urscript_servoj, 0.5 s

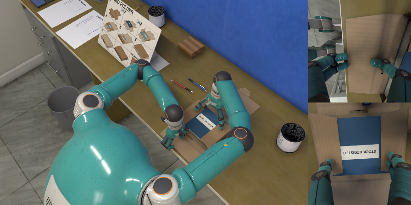R joints 119 35 -80 70 104 -91 -30, 544 -9 42, -21 1 -98, 0 100 1, 126, tips 0 -74 146, 12 74 146, -12 74 147. L joints 103 40 -70 125 -101 96 107, 355 12 4, 3 0 -100, 100 1 3, 45, tips 0 31 129, 12 -32 131, -12 -31 132. Torso joints 332. Base. Camera -125 -554 1302, 34 50 -80, 77 -63 -7
servoj([2.0790, 0.6143, -1.4000, 1.2203, 1.8184, -1.5911, -0.5235]) # right
rq_move(0) # right
set_thumb([0.000, -0.074, 0.146]) # right
set_index([0.012, 0.074, 0.146]) # right
set_middle([-0.012, 0.074, 0.147]) # right
servoj([1.8041, 0.6899, -1.2239, 2.1826, -1.7639, 1.6748, 1.8712]) # left
rq_move(163) # left
set_thumb([0.000, 0.031, 0.129]) # left
set_index([0.012, -0.032, 0.131]) # left
set_middle([-0.012, -0.031, 0.132]) # left
set_torso([0.332])
set_base([0.000, 0.000, 0.0000])

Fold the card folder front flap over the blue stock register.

servoj([2.0714, 0.6177, -1.3985, 1.2217, 1.8197, -1.5842, -0.5293]) # right
set_thumb([0.000, -0.073, 0.146]) # right
set_middle([-0.012, 0.075, 0.147]) # right
servoj([1.8122, 0.6926, -1.2148, 2.1774, -1.7535, 1.6799, 1.8653]) # left
rq_move(170) # left
set_index([0.012, -0.027, 0.129]) # left
set_middle([-0.012, -0.027, 0.130]) # left
